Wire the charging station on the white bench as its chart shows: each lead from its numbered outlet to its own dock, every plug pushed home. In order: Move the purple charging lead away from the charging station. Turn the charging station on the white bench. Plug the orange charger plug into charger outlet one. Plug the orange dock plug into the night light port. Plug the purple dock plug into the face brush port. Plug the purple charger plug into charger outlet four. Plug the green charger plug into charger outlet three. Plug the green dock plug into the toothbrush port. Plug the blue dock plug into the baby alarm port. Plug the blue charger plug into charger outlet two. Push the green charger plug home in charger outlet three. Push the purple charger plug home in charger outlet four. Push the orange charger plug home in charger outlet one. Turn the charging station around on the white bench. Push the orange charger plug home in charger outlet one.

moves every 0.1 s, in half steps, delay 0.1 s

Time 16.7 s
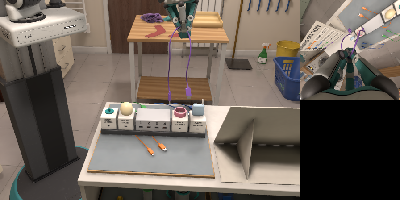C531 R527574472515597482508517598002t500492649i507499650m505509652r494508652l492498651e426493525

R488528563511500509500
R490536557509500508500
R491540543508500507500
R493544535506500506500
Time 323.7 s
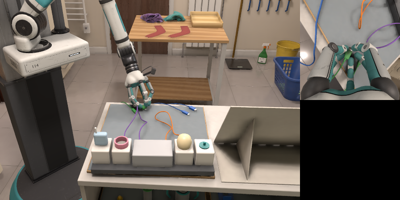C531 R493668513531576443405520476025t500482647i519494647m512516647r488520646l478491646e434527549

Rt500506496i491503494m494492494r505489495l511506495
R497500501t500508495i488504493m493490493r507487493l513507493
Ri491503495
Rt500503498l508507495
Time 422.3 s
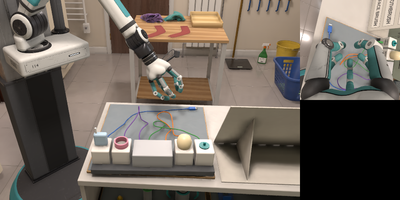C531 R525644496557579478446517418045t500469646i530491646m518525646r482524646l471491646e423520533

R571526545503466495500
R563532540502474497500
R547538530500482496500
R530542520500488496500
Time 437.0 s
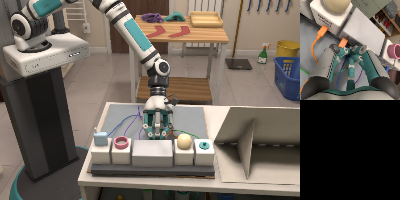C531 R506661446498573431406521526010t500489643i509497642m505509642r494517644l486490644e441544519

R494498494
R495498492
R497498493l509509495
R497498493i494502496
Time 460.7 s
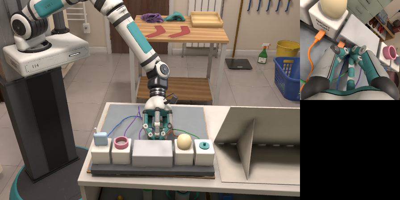C531 R506660444498564423406524523008t500489644i508497643m503508643r494517645l487490644e442546520

R497500493495500501500
R495500492496500500500
R495500492
hold
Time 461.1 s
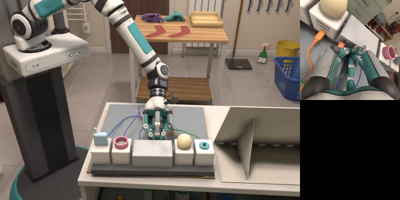C531 R506660444498562421406525522008t500489644i508497643m503507643r494517645l487490644e443547520

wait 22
R496502491
Rt500511493i485505490m493487490r508481488l517512488
R496502491t500515490i480507485m489483485r511476483l522514483
R495502488m489482485
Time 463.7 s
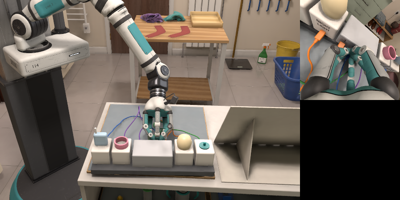C531 R506660444497562421406525522008t500490644i508497643m503507643r494516645l487490644e443547520

R495504488
Rl522515483
hold
hold
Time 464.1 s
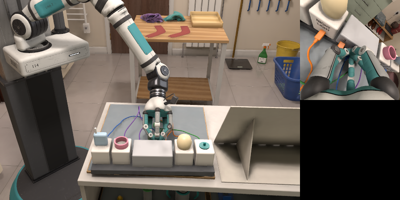C531 R506660444498562421406525522006t500491643i508498642m503507642r495516644l488490644e443547520

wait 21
R495504488t500517488i477507481m487480481r513473479l526516479
R497504486t500521484i471509474m484475474r516469472l531519472
R495502485t500521483i471509473m483475473r517468471l531519471
R496502484t500521483i470509472m483475473
R494502483
R494500483l531519471
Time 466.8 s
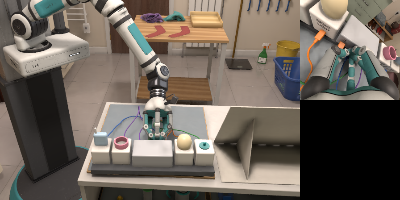C531 R506661444498562421406524522004t500492642i507498642m503506641r496515644l489490644e443547520

R495502481
R495502481
R494502483t500519485i473505475m496483486r511470473
R492500490497502501500m501494501r511473476l531515472
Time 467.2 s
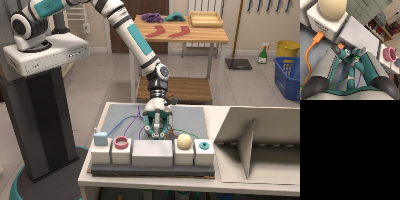C531 R506661442498562421406525522004t500495641i505503640m489492625r500511641l489493643e443548519

Rm504502508r512473475l530511473
Rm504502506
Rt500518486i471504475m503500503r512472475l531511472
Rt500521485i469505474m500497500r514470473l534512471
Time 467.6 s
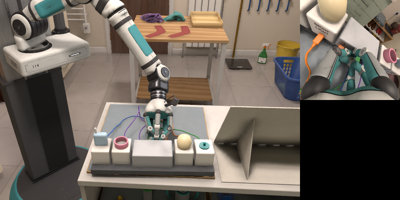C531 R507661441498561421406525522006t500496641i505503640m488486624r500511641l490496642e443548519

R491500495i468505474m499496499r514469473
R491498495t500522484i468505473r515469472l535512470
R492494498t500522483r515468471l535511468
R494488499t500500503i505493505m516520522r492499503l496498502
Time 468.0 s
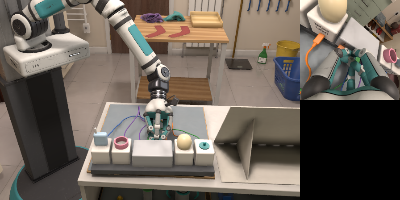C531 R507661441498561421406525522007t500497643i505504641m487484625r500512643l490497644e443548519

R494482499t500500504i501493505m515518524r494496503
R493478503t500499502i500494504
R496478507i496495504m514515518r500497501
R497484505i494496503r502497501
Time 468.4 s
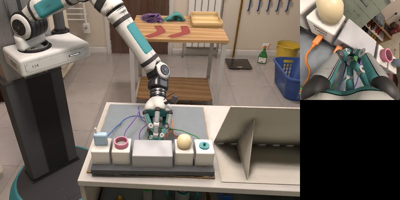C531 R506658442497561421406525523007t500494648i509503646m488488634r494509646l484497647e442546519

Rr503496501l503498499
Rt500505498r504495502l503498499
Rt500515491i482503489m506504505r510487491l517502491
Rt500525483i467507475m498492494r517477475l530506479
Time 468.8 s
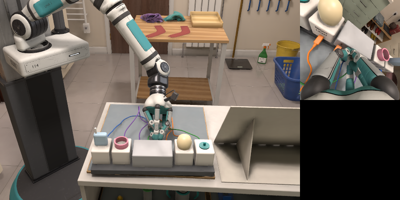C531 R506656442497561421406525522007t500491649i507501650m488489636r495507649l483498648e442545520

R498494503t500520486i473505480m501497498r513482479l525504483
R497488510t500500496i494498493m514514509r502498492l507499494
R498484515t500482499i518490500m526531513r490513499l489493501
R497484517t500476501i524489500m531538514r486518501l484491502
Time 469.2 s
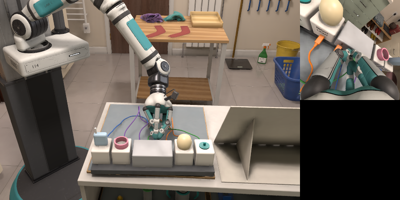C531 R506655443497561421406525522005t500494646i506504648m487487634r496506645l487500644e441544521

R496484519t500480501i521490500m527533514
R498486520i513494500m515520505l492495502
R498490515i505496499l497498501
R499496509
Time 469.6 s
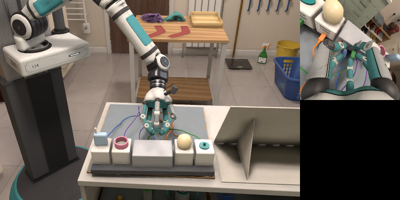C531 R506652447497561421406525522039t500471647i527493647m515521646r484523646l473492646e441541523

R498498503
hold
hold
R497500501497492505500m500499500l501500500
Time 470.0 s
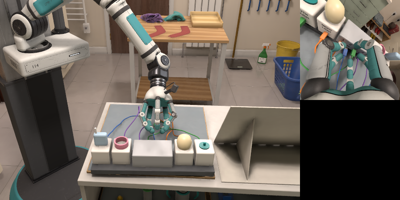C531 R506652448497561421406525522044t500470647i529490647m517524647r483524647l472491647e441541524

R496504502496484511500t500505498i493503497m495493497r504494497l508502497
R495512504495480513500t500501500i499501500m499498500r501499500l502500500
R495516504495480513500t500504500i496501500m498497500r502497500l504501500
R493520503494482515500m499498501r501498501l502501501
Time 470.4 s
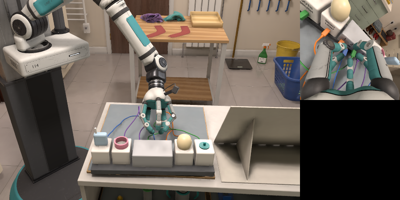C531 R506654449502558419402517510037t500472646i526492646m515521646r484522646l476492646e441541524

R495522501494482515500t500504501i497501501m498497501r502497501l504501501
R496522500494480515500t500504500i496501500m497496500r502497500l504502500
R497516498495482513500t500505500i496502500m497496500r503496500l504501500
R498510496496488507500t500505500i495502500r503496500l503501500
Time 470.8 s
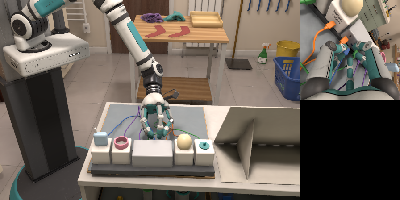C531 R506659449507555416400506496030t500477647i523492647m513518647r486519647l479493647e442544524

R497506498t500506497i492503496m495492496r505493496l509503496
R497502498t500513493i481506490m488484489r511484490l520506489
Rt500499500i500499500m500499500r499500500l501500500
Rt500503499i496501498m497497498r503496498l504501498
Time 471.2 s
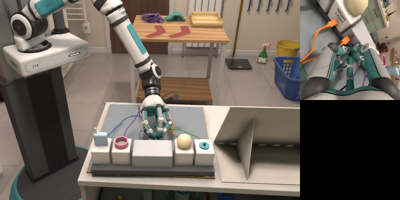C531 R506660448509554416400504492007t500487643i511496642m506508642r493509642l491497642e443545523

Rt500506497i492503495m495493495r506492495l508503495
Rt500497502i505499503m504506503r497504503l493498503
Rm505507504
hold
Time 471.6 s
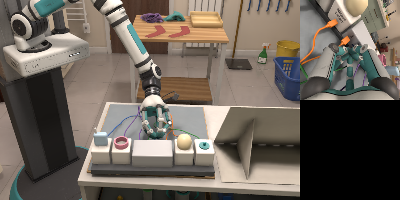C531 R506660448509554416400504492011t500485644i513495643m507510643r492511644l489496643e443545523

R496492502t500494502i507498502m505507502r495507502l492498502
R498486503t500497501i502499501m502502501r498504501l497500501
R498480503t500496500i504499500m502504500r497505500l496499500
R498478503t500495500i506498500m503505500r497505500l495498500
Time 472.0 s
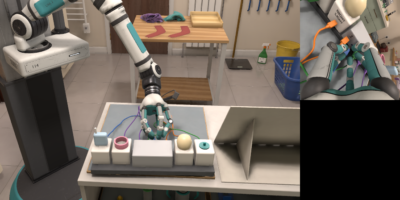C531 R506659449509554416400504492026t500479647i520493647m512517647r487518647l480494647e442544523

R498482503t500494500i507498500m504506500r496505500l494498500
Rt500495500l495498500
hold
hold
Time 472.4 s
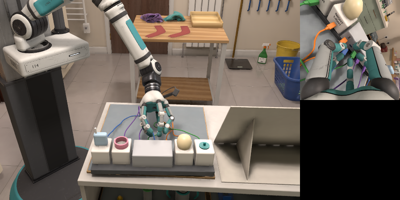C531 R506656449509554416400504492039t500473647i526491647m516522646r484522646l475492646e441542524

hold
R496498500
R496506502497500498500t500504500i496501500m498497500r502497500l503501500
R498514503494500499500t500505500i495502500m497496500r503496500l504502500
R497520501t500505500r503496500l504502500
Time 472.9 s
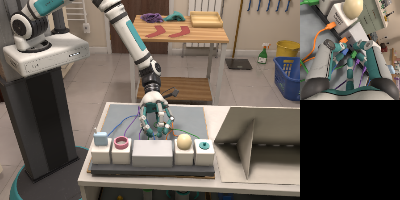C531 R506657450509552415400505492037t500474647i525492647m516522647r484522647l475492646e442542524

R497516498t500505500i495502500m497496500r503496500l505502500
R496508500498500499500t500503499i495502498m497496498r503496498l505501498
Rt500512494i483505491m490486491r510486491l516505491
Rt500501500i499500500m500499500r500499500l501500500
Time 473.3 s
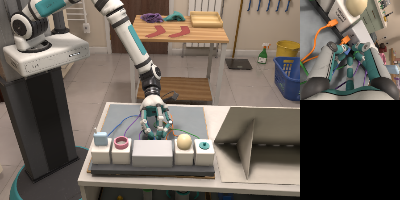C531 R506660450509551414400505492025t500479646i519494646m512517646r488517646l480494646e443546524

R498498499t500506498i492502497m495493497r505493497l508502497
Rt500494504i507498505m505506505r495506505l492497505
R497502498t500496502i505498503m503504503r497504503l495499503
R497506498
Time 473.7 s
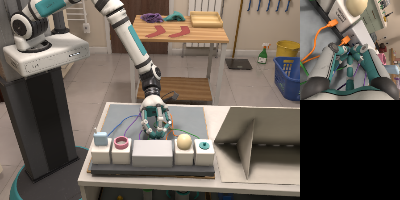C531 R506660449509551414400505492017t500483646i515495645m509513645r490513645l485495644e444546524

R497510498i503499501
R497510498r499502501
R497508498
R497506498r498502501
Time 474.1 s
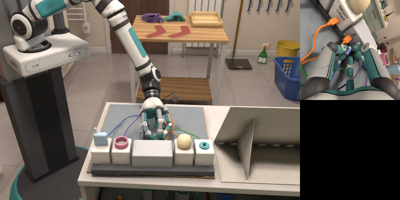C531 R506663449509551414400505492024t500479647i519494647m512516647r489516646l481494647e444547523

R497504498
R498502499500500500500r497502501
hold
Rr496502501
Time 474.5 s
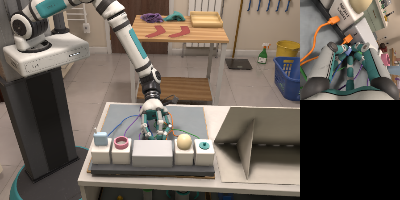C531 R506664449509551414400504492024t500479647i519494647m512516647r490516646l481494647e445548523

hold
Ri501500500r495502501l499499500
R496494500
R496488500r495503502
R497486501500508493500
R496488502498516485500
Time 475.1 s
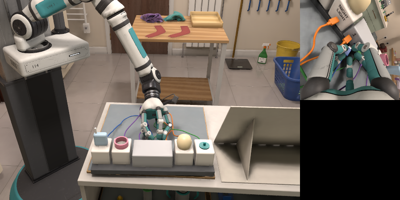C531 R506662448509551414400505493026t500479647i520493647m512516647r486517647l480493647e444548523

R498490503496522479500r499502501
R498490503494524478500
R498492503495516485500r501501500
R499494502497506493500r502499499
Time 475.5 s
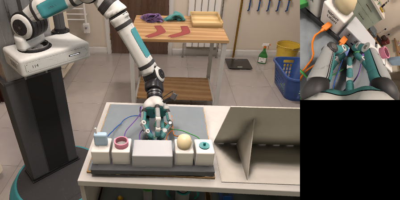C531 R505661449502547412402519508027t500479647i520493647m512516647r485519648l480493647e446549524

Rr503498499
hold
hold
hold
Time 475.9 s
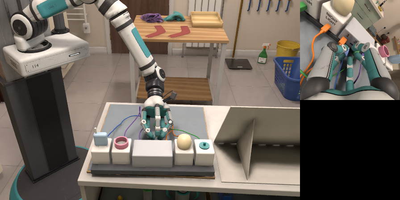C531 R506660449502547412403521509025t500479647i520493647m512516647r487517647l480493647e446549525

hold
R496498500
hold
R497498501502500501500t500501500i499500500
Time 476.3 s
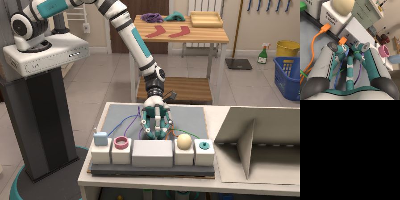C531 R505660449502547412403521509025t500479647i520493647m512516647r488517647l480493647e446549524

R497500501505496508500l501501500
R498502499508492514500
R498502499509490517500
R498500499509490517500l501500500
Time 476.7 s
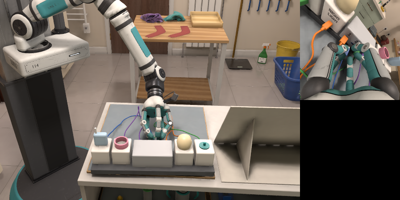C531 R505661449502550414401513506024t500480647i519494647m512516647r488517647l480494647e446549524

R500502500509492517500
R501504498509496517500
R502506497509498517500
R502506497510498515500r500499500
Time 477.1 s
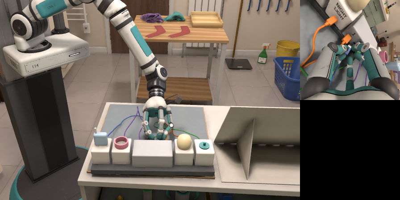C531 R506662449499556417400500501024t500480647i519494647m512516647r488517647l481494647e445549523

R499508497
R497510498501500503500
R497510498
R499508497t500499500
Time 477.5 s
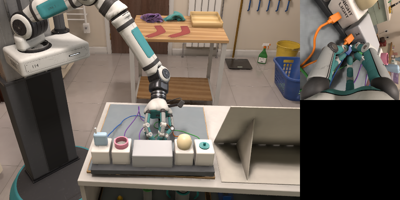C531 R506665448496558419400494501023t500481647i519494647m512516647r489516646l481494647e446551522

R498508496
R497506498
R497504498m499500500r499501500
Rt500498501
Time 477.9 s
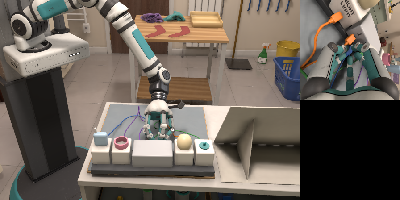C531 R507666448496558419400494501022t500481646i519494647m512516647r489516646l481494647e447552522

hold
Rt500497501m499501500r498501501
hold
Rt500498501i499501500m499501500r498500501l501500500
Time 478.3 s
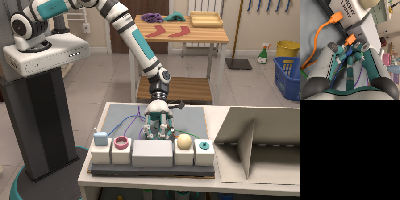C531 R507666448496558419400494501022t500481646i519494647m512515646r489516646l481494647e447552522

R496504500i499501499m499500500r499500500
R495506501t500502499i494502497m497496498r502496498l505502497
R492508502t500506497i490503495m494493495r505492495l510503495
R492508505t500508496i487504493m492490493r507489494l512504493
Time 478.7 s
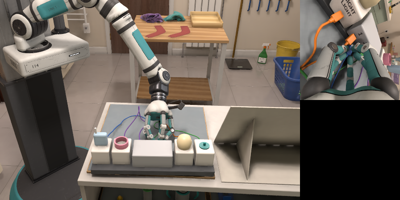C531 R506667448496558419400494501018t500482645i516495645m510513645r491514645l484495645e447552522

R493504503m494492495r505492495
Ri494502497
Rt500503499r502494497l506504497
Rt500502499i497502498m497497498r501496498l504503498
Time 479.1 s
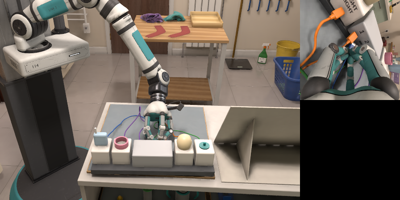C531 R506668449496558419400494501008t500487643i509496642m507509642r495510643l489495643e447553522

R497500501r501495498
Rt500503499i495502497m496495497r502494497l506504497
Rr503494497
Rt500504498l506504496
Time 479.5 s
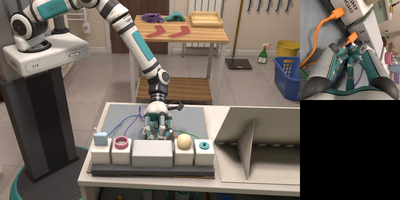C531 R506668449496558419400494501007t500487643i509496642m507509643r494510643l490495643e447553522

Rt500504498i494503497r503493496l507504496
Rm495494496
hold
Rt500504498
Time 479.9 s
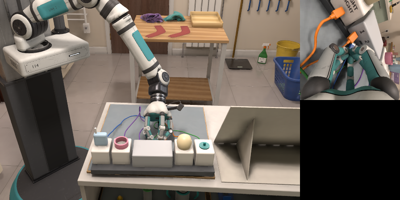C531 R506668449496558419400494501007t500487644i509497643m507509643r495510643l490495643e447553522

hold
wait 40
Rt500503499i496502498m496495497r502494497l505504497
hold
Rt500504498i494502497m495494496r503493496l507504496
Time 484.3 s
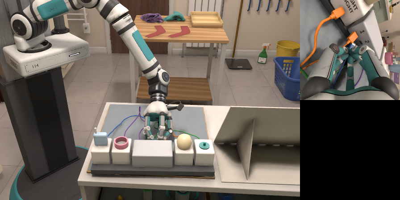C531 R506668449496558419400494501007t500487644i509497643m507509643r495510643l490495644e447553522

Rt500505497i493503496
Rr504492495l508504495
Rm495493496
Rt500505498
hold
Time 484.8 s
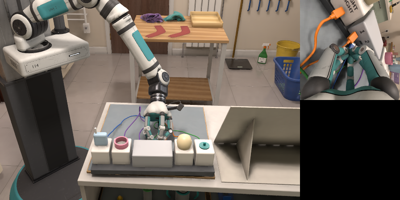C531 R506668449496558419400494501007t500488644i509497643m507509644r495510644l490495644e447553522

hold
hold
Ri493503496
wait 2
R497494501
R498490503
R498484503m494493495
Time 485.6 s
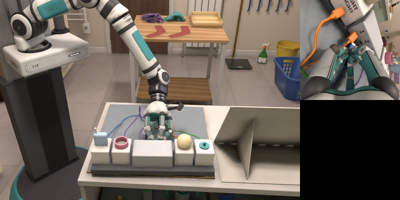C531 R506668449496558419400494501007t500488644i509497643m507509644r495510644l490495644e447553522

R497482501
R497486501
hold
hold
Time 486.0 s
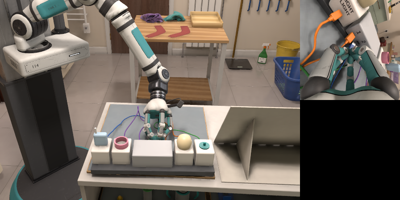C531 R506665449496558419400494501007t500488644i508497643m506509644r494510644l490495644e446551523

hold
R499490502
R500478504
R502462508
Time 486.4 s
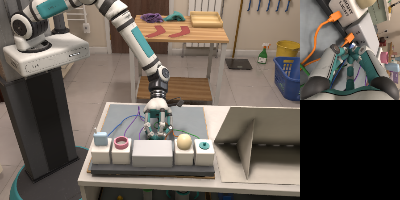C531 R506664449496558419400494501007t500488644i508497643m506509644r494510644l490495644e446550523

R505450515
R518440525503502499500
R532438536504502498500
R554450551508504495500
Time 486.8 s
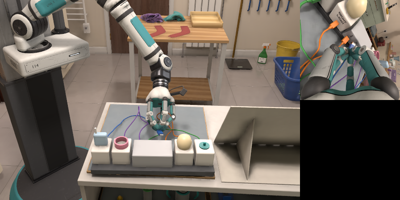C531 R509653454496559419400495501007t500488644i508497643m506509644r494510644l490495644e443544526

R569466564510506494500
R577482569514506497500
R577492569516506496500
R574506567518506497500
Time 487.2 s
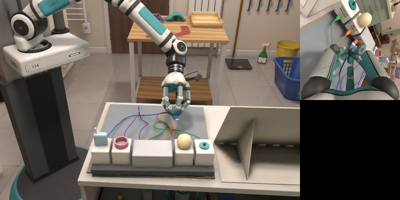C531 R525647468495566425400497505007t500488644i508497643m506509644r494510644l490495644e446545532

R567518563518504497500
R552528550516502496500r504492495
R535530535512500495500
R518524517508500498500
